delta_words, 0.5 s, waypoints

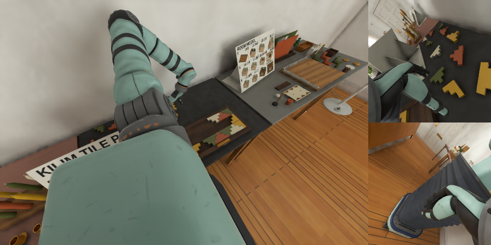R 307 570 -190, 0 100 0, -98 0 -20, 5, tips 13 31 105, 18 48 105, 3 48 105. L -81 523 467, 3 100 0, 77 -2 64, 81, tips 13 10 103, 18 -89 104, 3 -90 105. Base. Head 66 54. Camera 635, -4 82 57, 100 5 0

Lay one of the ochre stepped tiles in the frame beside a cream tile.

R right 0 open 1t500500500i500500500m500499500 L left 7 up 1 away 2 cw 1 tipleft 2i500500500 B500500500
